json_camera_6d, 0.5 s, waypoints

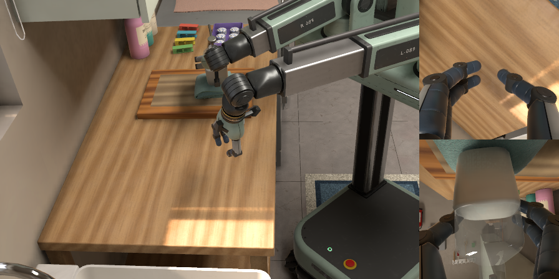R 17 -261 1791, -1 -11 99, -99 12 0, 68, tips 0 -44 145, 12 42 146, -12 41 147. L 45 17 1435, -8 53 84, 46 77 -44, 23, tips 0 20 145, 12 -19 147, -12 -19 147. Camera 1051, -9 -78 -62
{"right": {"position": [0.017, -0.261, 1.791], "rotation": [0.120, 0.986, 0.115, -0.993, 0.121, -0.001], "gripper": 0.068, "thumb": [0.000, -0.044, 0.145], "index": [0.012, 0.042, 0.146], "middle": [-0.012, 0.041, 0.147]}, "left": {"position": [0.045, 0.017, 1.435], "rotation": [0.883, -0.354, 0.310, 0.463, 0.767, -0.443], "gripper": 0.023, "thumb": [0.000, 0.020, 0.145], "index": [0.012, -0.019, 0.147], "middle": [-0.012, -0.019, 0.147]}}

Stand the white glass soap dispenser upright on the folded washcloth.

{"right": {"position": [0.019, -0.252, 1.793], "rotation": [0.121, 0.989, 0.082, -0.993, 0.121, 0.000], "gripper": 0.053, "thumb": [0.000, -0.012, 0.138], "index": [0.012, 0.015, 0.141], "middle": [-0.012, 0.015, 0.142]}, "left": {"position": [0.045, 0.017, 1.434], "rotation": [0.883, -0.354, 0.310, 0.463, 0.767, -0.443], "gripper": 0.023, "thumb": [0.000, 0.021, 0.145], "index": [0.012, -0.018, 0.147], "middle": [-0.012, -0.019, 0.146]}}
